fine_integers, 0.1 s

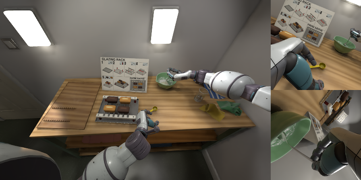R 870 -157 199, 82 57 -4, -55 78 -28, 0, tips 19 49 152, 31 67 154, 7 65 154. L 445 -44 123, 49 -59 -64, -77 -63 0, 30, tips 21 -23 153, 22 -93 154, 9 -54 93. Base. Camera 110 13 726, 67 12 -73, 17 -99 0
87017,-15694,19882,-6934,14604,2447,0,1948,4920,15202,3149,6659,15386,676,6473,15424,44483,-4359,12270,23120,-10952,10813,2985,2137,-2336,15314,2197,-9288,15425,895,-5435,9279,0,0,0

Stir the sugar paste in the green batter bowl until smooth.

87584,-14124,19933,-6915,14609,2413,0,1808,7917,13807,2940,5021,14667,712,4887,14494,44488,-4364,12310,23110,-10953,10819,2976,2122,-2330,15315,2206,-9206,15424,897,-5443,9216,-2,-5,-2
